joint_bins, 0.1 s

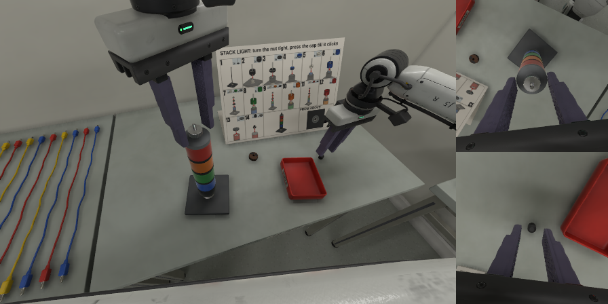R joints 69 61 -69 98 -99 93 19, 465 -351 46, 0 0 -100, -26 97 1, 34. L joints 111 19 -80 100 114 -102 -51, 365 31 268, -1 -1 -100, -68 73 0, 48. Torso joints 318. Base. Head -5 52. Camera 145 -7 480, 61 -5 -79, -9 -100 0

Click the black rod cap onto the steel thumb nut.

125 128 127 127 126 124 128 67 127 128 127 129 127 129 130 96 135 128 128 128 128 128
